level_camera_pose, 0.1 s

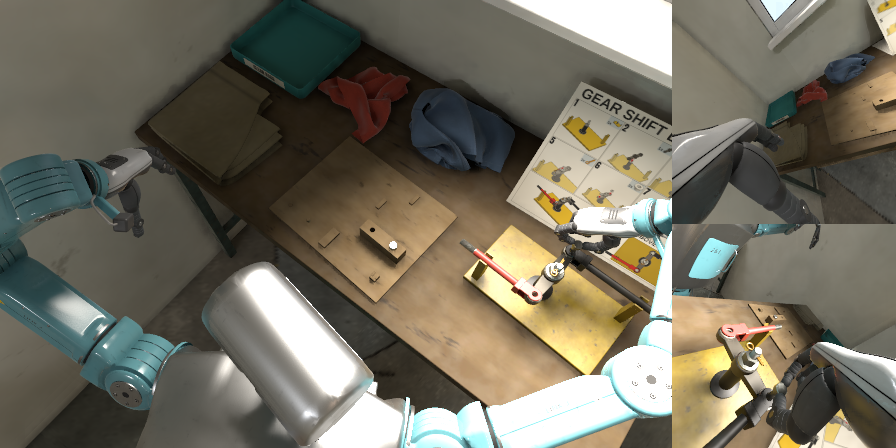R 415 882 391, -3 100 3, -90 -4 43, 5, tips 19 32 106, 20 60 108, 7 45 62. L -334 671 395, 0 100 0, -24 0 -97, 96, tips 15 12 123, 21 -106 124, 4 -106 125. Base. Camera 1830, -5 89 45, 100 5 0
R604721348497600503410496543005t500500500i500500500m500500500 L417668349500600500476500403096t500500500i500500500m500500500 B500500500

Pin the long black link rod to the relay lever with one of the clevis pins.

R604722348497600503410496543000t501508497i501490495
